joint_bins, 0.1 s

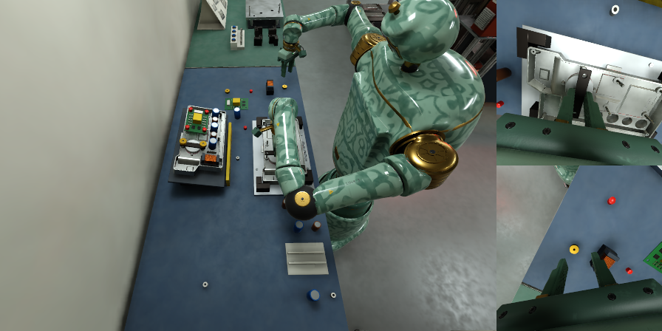R joints 110 99 -103 126 -126 109 -144, 323 -449 114, 0 2 -100, 70 71 1, 42. L joints 82 17 -77 109 123 -128 -45, 404 24 101, 1 0 -100, 1 -100 0, 17. Torso joints 306. Base. Camera 504 557 819, 1 -55 -84, -100 0 -1

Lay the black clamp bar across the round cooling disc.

122 128 120 124 129 111 132 97 128 128 128 128 128 128 128 18 128 128 128 128
